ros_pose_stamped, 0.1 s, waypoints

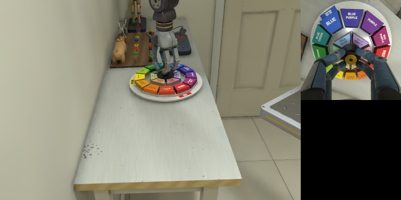R 808 106 68, 0 0 -100, -100 2 0, 24, tips 18 -20 147, 18 20 147, -18 20 146, -18 -20 147. Base. Camera 14 685 550, 71 -45 -54, -56 -83 -5
pose: {position: {x: 0.8083, y: 0.1057, z: 0.0675}, orientation: {x: -0.698, y: 0.716, z: 0.000, w: 0.001}}
gripper: {position: 0.0238}
thumb: {thumb_x: 0.0183, thumb_y: -0.0201, thumb_z: 0.1466}
index: {index_x: 0.0184, index_y: 0.0196, index_z: 0.1469}
middle: {middle_x: -0.0184, middle_y: 0.0198, middle_z: 0.1463}
ring: {ring_x: -0.0184, ring_y: -0.0201, ring_z: 0.1465}
base: {forward: 0.0000, left: 0.0000, turn_left: 0.000}

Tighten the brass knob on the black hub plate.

pose: {position: {x: 0.8081, y: 0.1062, z: 0.0674}, orientation: {x: -0.697, y: 0.717, z: 0.000, w: 0.001}}
thumb: {thumb_x: 0.0183, thumb_y: -0.0208, thumb_z: 0.1464}
index: {index_x: 0.0184, index_y: 0.0195, index_z: 0.1469}
middle: {middle_x: -0.0184, middle_y: 0.0197, middle_z: 0.1463}
ring: {ring_x: -0.0184, ring_y: -0.0202, ring_z: 0.1465}
